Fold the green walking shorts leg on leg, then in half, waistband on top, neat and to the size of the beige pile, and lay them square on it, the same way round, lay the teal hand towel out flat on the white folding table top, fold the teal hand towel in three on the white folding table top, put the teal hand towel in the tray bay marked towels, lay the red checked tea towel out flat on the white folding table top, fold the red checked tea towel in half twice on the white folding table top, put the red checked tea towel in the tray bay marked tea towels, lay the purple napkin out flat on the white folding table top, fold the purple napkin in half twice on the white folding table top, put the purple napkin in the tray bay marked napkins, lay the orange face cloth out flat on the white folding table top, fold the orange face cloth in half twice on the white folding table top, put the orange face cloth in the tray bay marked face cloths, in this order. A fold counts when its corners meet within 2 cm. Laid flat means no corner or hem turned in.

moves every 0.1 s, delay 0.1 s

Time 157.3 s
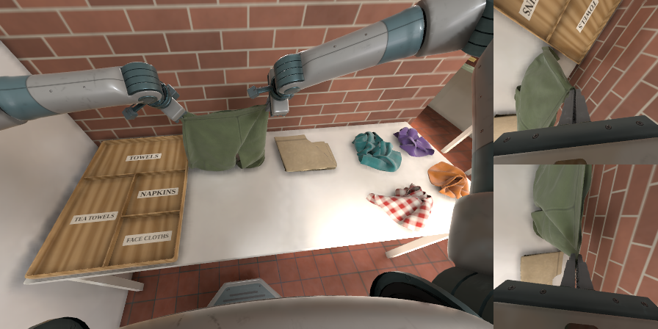C551 R519604397493577564491436576004e598517332 L435605388493576564427452549003e365547305 E493551

R508543454494501500500e505520505 L504539454494499500500
R507542453494500500500 L504539455494500500500
R507541452494500500500 L504538454494500500500
R507540452494500499500 L505538454494500500500
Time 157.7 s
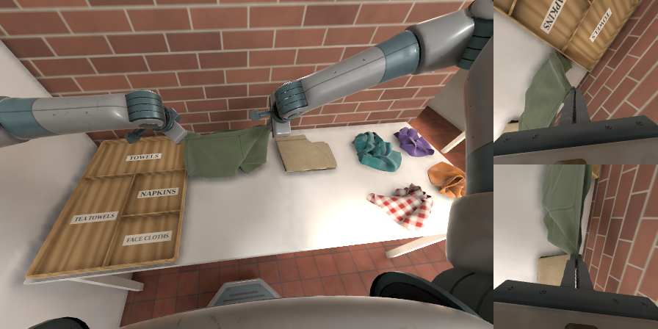C551 R520615385493580560491440579004e599521334 L436615376494580560427455552003e363551303 E493551

R507540452494500499500 L505538453494499500500
R507539454494501499500e499524507 L505538454494499500500
R507539455494501500500 L504537456494499500500
R507537458494501500500e505536505 L505537458494500500500
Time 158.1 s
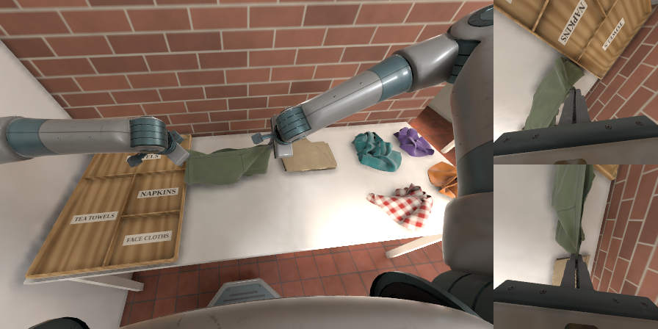C551 R522627372494583555490445583004e600528335 L438627362494583555427459554003e362557302 E493551

R506536459495500500500e507540504 L505538459494500500500
R507536458495500499500e505540504 L505538460494500500500
R506537458495500499500e500537505 L505538461494499500500
R505537458494500499500e497534505 L504538461495499500500
